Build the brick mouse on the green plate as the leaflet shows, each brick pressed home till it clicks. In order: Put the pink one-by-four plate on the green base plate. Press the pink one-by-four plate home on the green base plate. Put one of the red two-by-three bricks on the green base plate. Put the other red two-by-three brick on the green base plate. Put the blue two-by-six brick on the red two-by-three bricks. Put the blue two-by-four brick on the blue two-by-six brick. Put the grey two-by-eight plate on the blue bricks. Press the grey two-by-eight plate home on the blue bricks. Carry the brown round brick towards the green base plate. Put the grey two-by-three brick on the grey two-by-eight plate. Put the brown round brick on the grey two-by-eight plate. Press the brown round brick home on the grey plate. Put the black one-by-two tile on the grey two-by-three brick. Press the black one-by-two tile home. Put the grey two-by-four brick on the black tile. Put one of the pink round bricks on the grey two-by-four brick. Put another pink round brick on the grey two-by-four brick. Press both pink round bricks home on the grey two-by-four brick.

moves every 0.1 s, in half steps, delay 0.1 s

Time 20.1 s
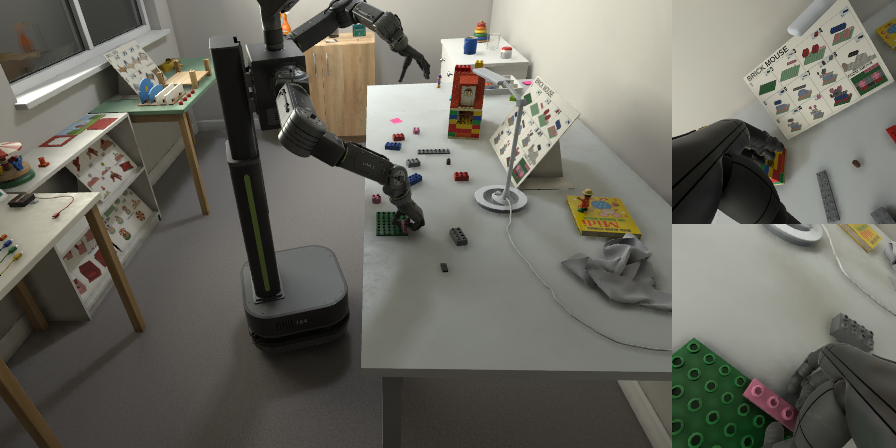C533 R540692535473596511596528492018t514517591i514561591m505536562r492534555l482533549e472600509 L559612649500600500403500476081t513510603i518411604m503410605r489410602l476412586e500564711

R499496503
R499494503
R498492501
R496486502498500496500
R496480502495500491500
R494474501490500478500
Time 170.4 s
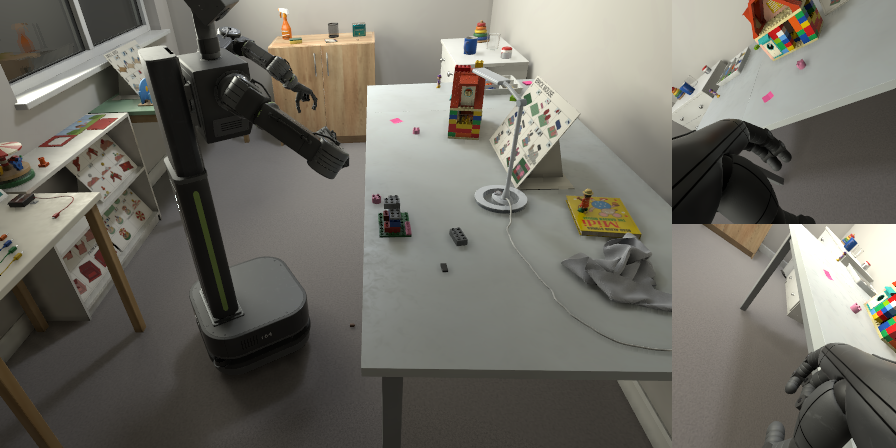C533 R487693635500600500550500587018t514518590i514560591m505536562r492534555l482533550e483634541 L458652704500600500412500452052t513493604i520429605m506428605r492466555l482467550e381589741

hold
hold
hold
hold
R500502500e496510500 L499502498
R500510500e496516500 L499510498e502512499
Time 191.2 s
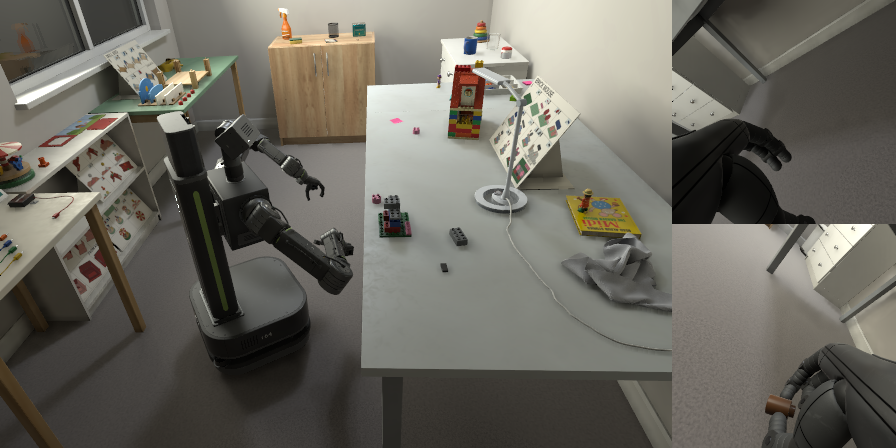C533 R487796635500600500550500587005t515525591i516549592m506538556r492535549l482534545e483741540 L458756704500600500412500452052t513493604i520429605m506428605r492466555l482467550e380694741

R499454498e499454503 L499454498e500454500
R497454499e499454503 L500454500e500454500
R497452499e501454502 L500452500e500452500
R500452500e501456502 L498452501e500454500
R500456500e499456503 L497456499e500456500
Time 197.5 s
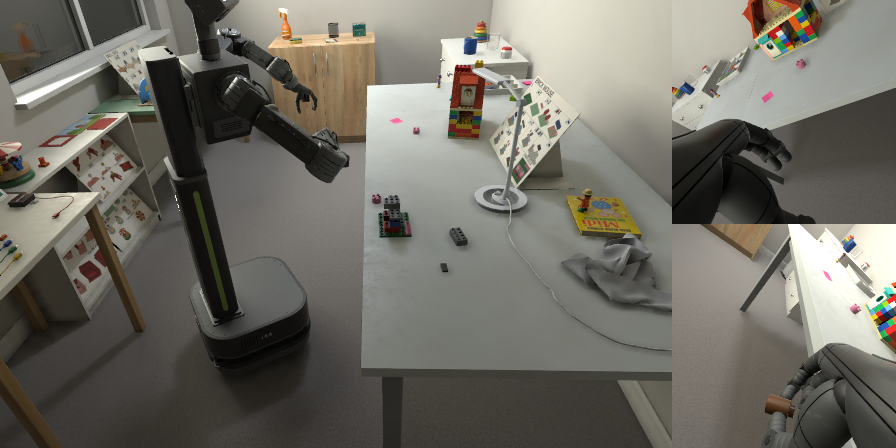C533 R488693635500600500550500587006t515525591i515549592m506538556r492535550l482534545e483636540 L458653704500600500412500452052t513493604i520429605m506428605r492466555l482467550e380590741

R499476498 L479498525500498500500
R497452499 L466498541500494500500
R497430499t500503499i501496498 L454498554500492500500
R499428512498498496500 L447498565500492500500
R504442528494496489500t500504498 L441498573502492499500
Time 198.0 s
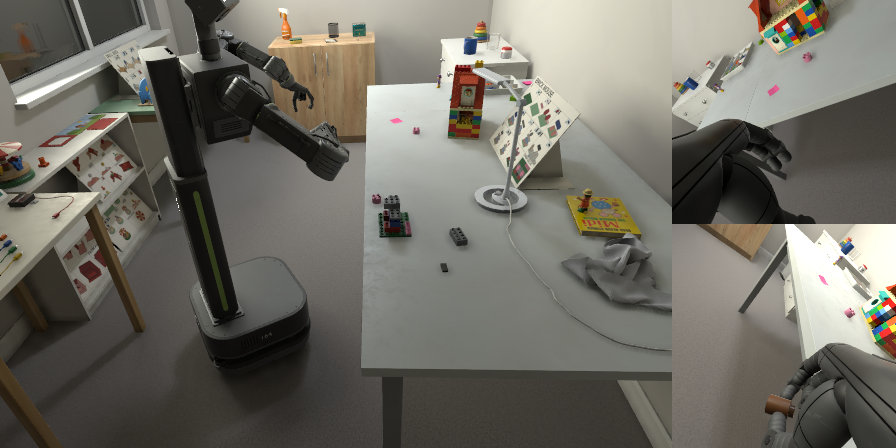C533 R487686635500600501550500587006t515525591i515549592m506538556r492535550l482534545e484633539 L453653710500600499413500450052t513493604i520429605m506428605r492466555l482467550e371592741

R507454546492492481500i501495497r500500499l500500499 L437498577502492499500
R511456562491488475500t500503498i501496498 L433498582500490500500
R512456573490486469500 L431498583500490500500
R512460582488484465500l500500501 L433498582501490502500
R514470588488482461500t500504499i500496498e523496610 L437500577503490501500
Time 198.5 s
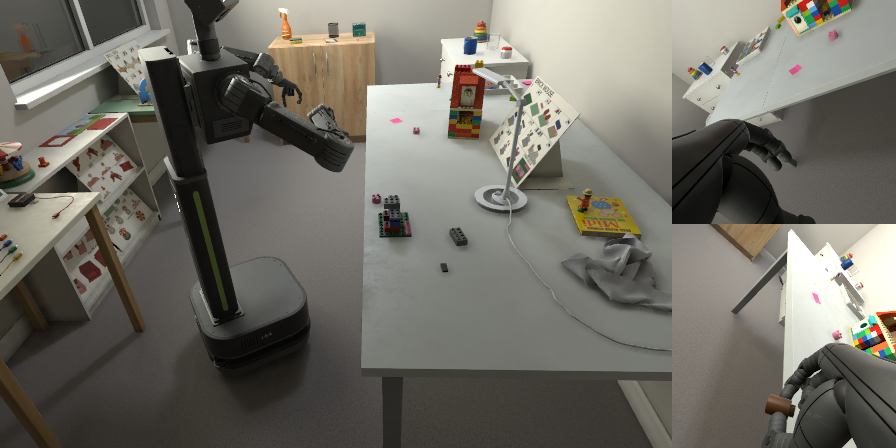C533 R490675645514599495544498590005t515525590i516549592m506538556r492535549l482534545e489633552 L439653728501600499417500444052t513493604i520429605m506428605r492466555l482467550e347598736

R516482593487482459500i500495498l501500500e517494611 L443498572503490501500
R517494595487480459500t500505498i500494497m500500499l500501499e508494612 L450498563500492500500e449524469
R516500596487480459500t500506498i501494497m500500498r499501498l500501498e500496609 L456498553500494500500
R515502594487480459500i501493496e494494603 L470498537
R515502592488482461500t501507497m500500498e489492597 L483498518
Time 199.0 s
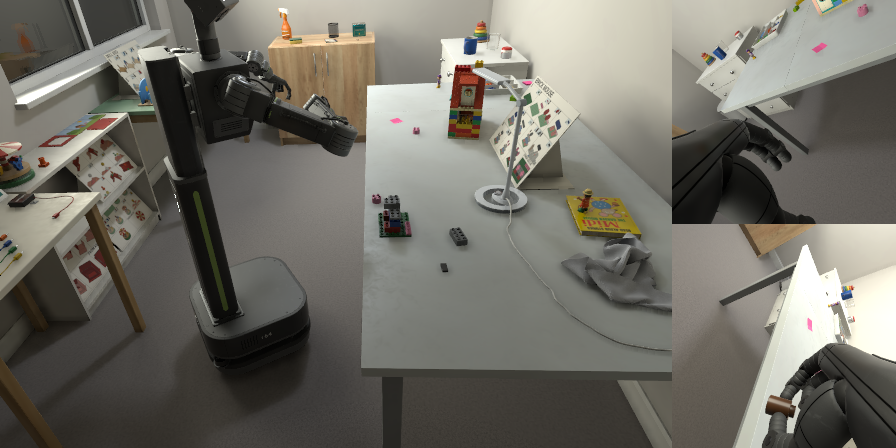C533 R495671668546588489528497596005t514525591i515549592m506538554r491536548l482535544e492632581 L426653744501600500421500439052t513493604i520429605m506428605r492466555l482467550e331604728

R516502585489482463500e486490587
R515500578491484466500e483490578
R512500569493484470500e483490566
R511500558493486474500
R508502539496490480500
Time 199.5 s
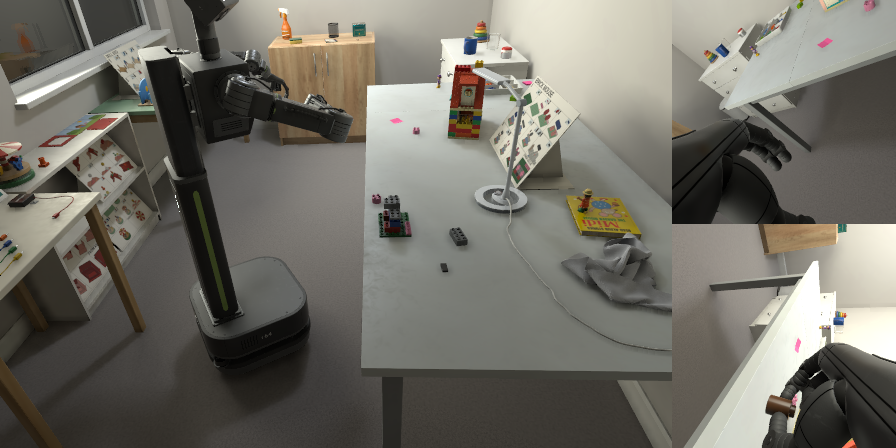C533 R499671685567573489517499599005t514526590i515548591m506538553r491536547l482535543e489630595 L425653746500600500421500439052t513493604i520429605m506428605r492466555l482467550e330604727

R503500519
hold
Rt501505498i501495498r500500499
R499500498t501503499i501497499m500500501r501500500
Rm500500502r500500501l501500501
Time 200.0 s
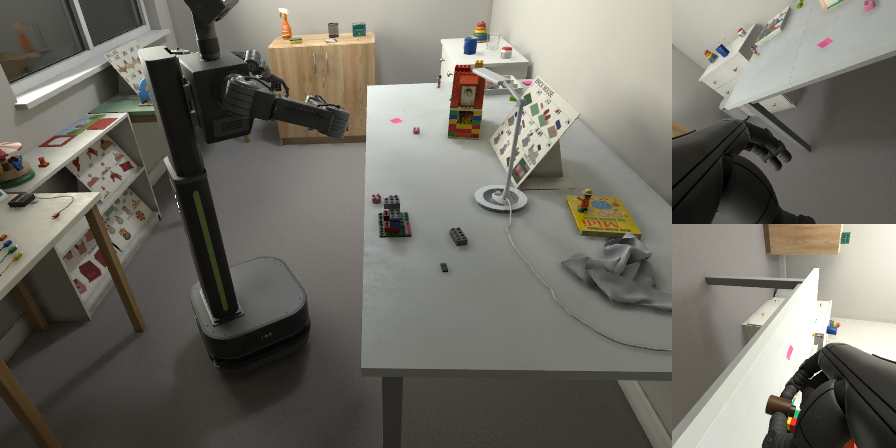C533 R500671690574567491512500599005t515525590i515549591m506538553r491536547l482535543e488629600 L425653746500600500421500439052t513493604i520429605m506428605r492466555l482467550e330604727

Rr500499502l501499501
Rm500500502
R500500496 L502496495
hold
hold
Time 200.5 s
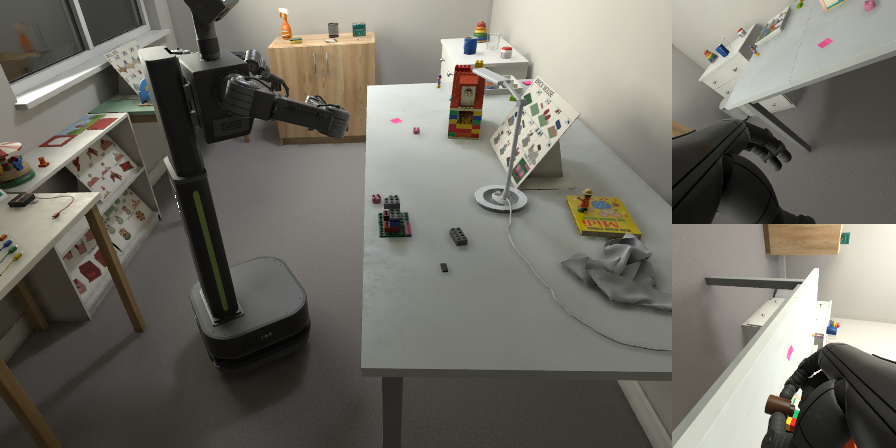C533 R500671690574567491512500599006t515525591i516549592m506537556r492535549l482534544e488629600 L425652746500600500421500439052t513493604i520429605m506428605r492466555l482467550e330604727

R498498496
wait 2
B500500499
B503500493
B509499482
B515497469
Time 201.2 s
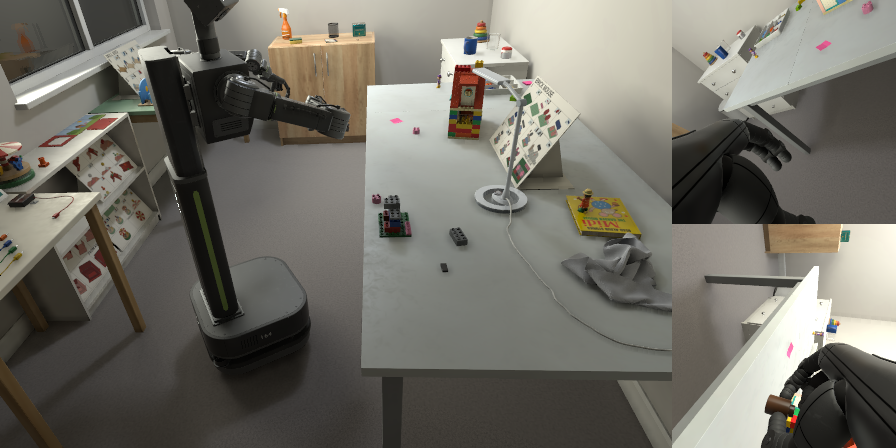C533 R503671688574566489515500599006t515525591i516549592m506538556r492535549l482534544e489629598 L429652745501600500419501441052t513493604i520429605m506428605r492466555l482467550e335604729

L504500498501498502500 B520496457
B525495447
B528495439
L499498498 B531494433
B533493428
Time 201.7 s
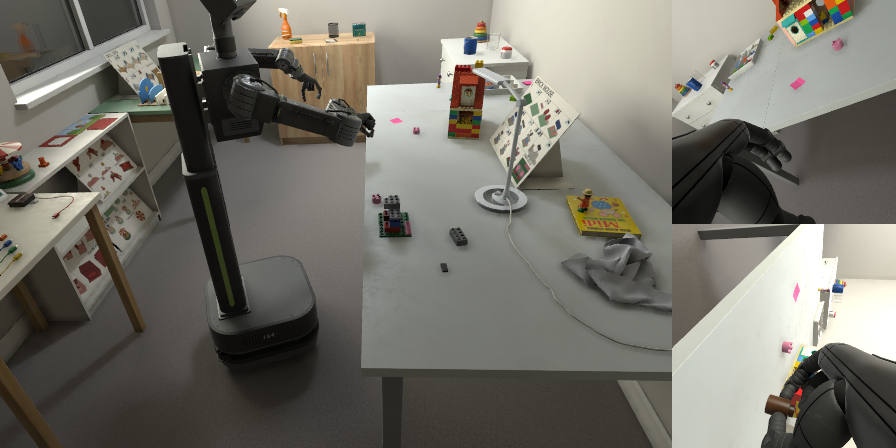C533 R528671668570567476533500595006t515525591i516549592m506538556r492535549l482534544e496629585 L466652738500600500410500456052t513493604i520429605m506428605r492466555l482467550e365604739

B535493425
B535493425
B534493427
B532493430
R495496498500500500500 B529494436
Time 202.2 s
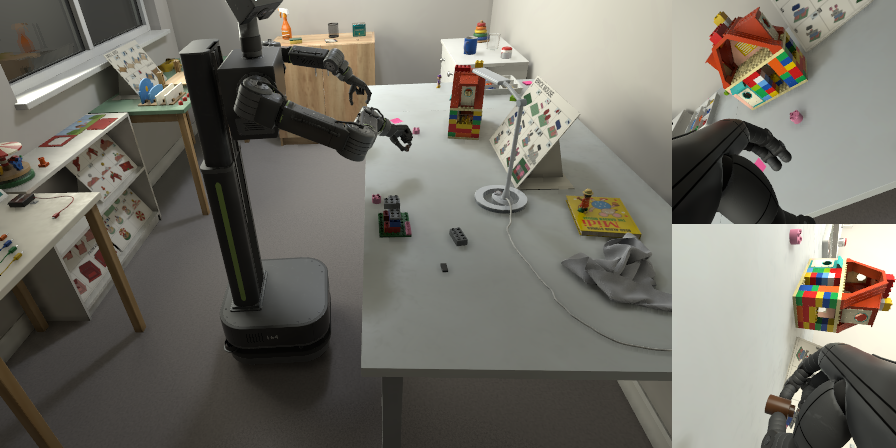C533 R557671629561567457558500582006t515525591i516549592m506538556r492535549l482534544e503629558 L517653714500600500402500482052t513493604i520429605m506428605r492466555l482467550e420604743

B525495445
R497498499 B521496455
B516497465
B511498477
B505499490
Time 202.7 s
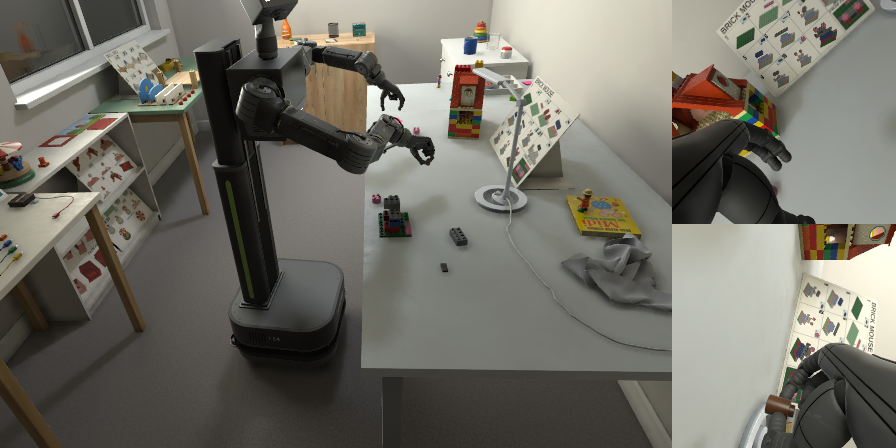C533 R569671601552567447571500570006t515525591i516549592m506538556r492535549l482534544e504629539 L545652691500600500400500500052t513493604i520429605m506428605r492466555l482467550e458604736

hold
hold
R497512499499500498500 B500500500
R501532497
R501552497498502496500
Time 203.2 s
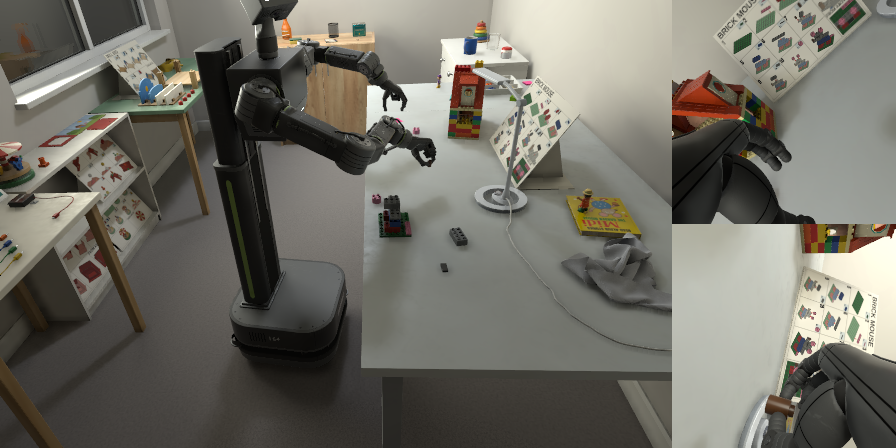C533 R569672600552566446572500569006t515525591i516549592m506538556r492535549l482534544e504630537 L546652690500600500400500501052t513493604i520429605m506428605r492466555l482467550e461604735

R498562496497502495500
R495564498
R495562498
R497552499499500498500
R498542501
